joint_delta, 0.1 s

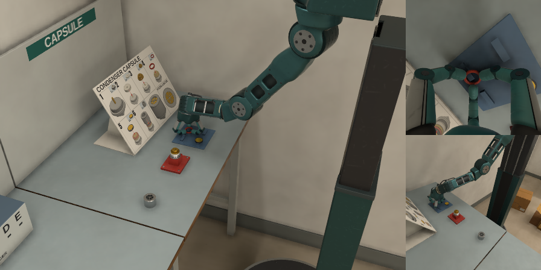R joints 14 28 48 -56 -51 -101, 558 -220 9, 11 -23 -97, -40 88 -25, 27, tips 0 -24 136, 18 11 136, -18 11 137. Torso joints 811. Base. Camera -87 1129 1056, 32 -75 -58, -92 -40 0

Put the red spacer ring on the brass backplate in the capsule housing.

R499487548522480465485t500503498i497498498m503497498 B500500500
